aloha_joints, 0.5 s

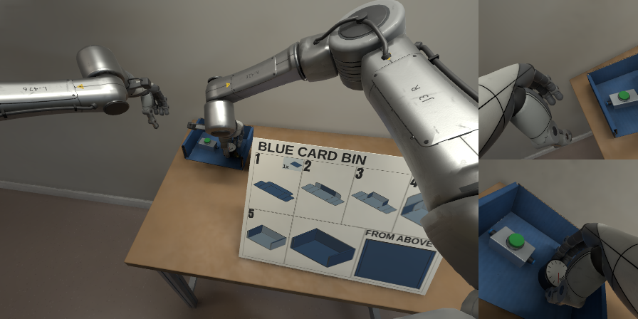R joints 97 30 -108 80 -115 64 -73, 691 -62 864, 0 0 -100, 91 -42 0, 43, tips 13 18 134, 26 78 136, 7 78 136, -11 72 131. L joints 83 57 -88 101 64 -47 64, 739 151 983, -5 -13 -99, -97 23 2, 54, tips 13 -16 134, 25 -86 135, 6 -86 135, -11 -86 132. Torso joints 708. Base. Head -9 47. Camera 136 -11 1406, 67 -10 -73, -15 -99 0
[1.455, 0.998, -1.528, 1.770, 1.120, -0.822, 1.125, 0.52, 0.013, -0.016, 0.134, 0.025, -0.086, 0.135, 0.006, -0.086, 0.135, -0.011, -0.086, 0.132, 1.685, 0.523, -1.886, 1.397, -1.999, 1.121, -1.266, 0.42, 0.013, 0.018, 0.134, 0.026, 0.078, 0.136, 0.007, 0.078, 0.136, -0.011, 0.072, 0.131, 0.708, 0.000, 0.000, 0.000, -0.151, 0.820]

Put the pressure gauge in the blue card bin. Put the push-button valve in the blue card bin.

[1.455, 0.998, -1.528, 1.771, 1.120, -0.823, 1.125, 0.52, 0.013, -0.016, 0.134, 0.025, -0.086, 0.135, 0.006, -0.085, 0.135, -0.011, -0.087, 0.132, 1.684, 0.523, -1.886, 1.397, -2.000, 1.121, -1.265, 0.57, 0.012, 0.011, 0.134, 0.026, 0.087, 0.136, 0.007, 0.086, 0.136, -0.011, 0.086, 0.131, 0.708, 0.000, 0.000, 0.000, -0.150, 0.819]
